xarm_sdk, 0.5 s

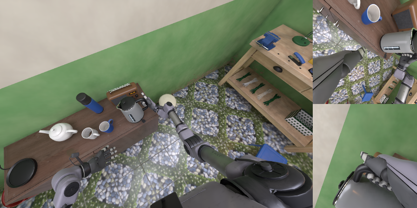R 575 -24 984, 21 97 15, 98 -20 -6, 0, tips 65 95 80, 21 36 72, 5 37 71, -11 35 65, -26 33 56. L 298 189 1055, -1 -99 -15, -24 -14 96, 28, tips 56 -104 74, 30 -140 101, 5 -153 102, -20 -144 98, -45 -123 84. Base. Head -23 66. Camera 214 -23 1702, 38 -16 -91, -39 -92 0
right.set_servo_cartesian([575.5, -23.7, 984.4, -20.3, -80.8, -81.5])
right.set_gripper_position(0)
right.move_thumb(64.6, 95.2, 79.6)
right.move_index(20.9, 36.0, 71.8)
right.move_middle(5.0, 36.9, 71.1)
right.move_ring(-10.9, 35.4, 64.8)
right.move_little(-26.2, 33.2, 55.7)
left.set_servo_cartesian([297.6, 189.3, 1055.2, 98.8, -13.5, -2.4])
left.set_gripper_position(250)
left.move_thumb(55.7, -103.7, 73.9)
left.move_index(29.9, -140.4, 100.7)
left.move_middle(5.0, -153.4, 101.7)
left.move_ring(-20.1, -144.3, 97.7)
left.move_little(-44.6, -123.4, 84.0)
base.move(0.0, 0.0, 0.0)
head.move(-23.0, 65.9)

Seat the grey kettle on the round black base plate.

right.set_servo_cartesian([540.2, -29.2, 1076.7, -19.9, -78.8, -82.4])
right.move_thumb(64.6, 95.1, 79.7)
right.move_index(21.1, 36.8, 68.4)
right.move_middle(5.0, 40.0, 66.9)
right.move_ring(-10.9, 37.5, 60.2)
right.move_little(-27.1, 36.8, 53.4)
left.set_servo_cartesian([299.0, 189.1, 1055.1, 98.8, -13.6, -2.4])
left.set_gripper_position(252)
left.move_index(30.0, -142.3, 97.9)
left.move_middle(5.0, -153.3, 101.8)
left.move_ring(-20.1, -144.7, 97.0)
left.move_little(-44.4, -123.6, 84.0)
base.move(0.0, 0.3, 0.0)
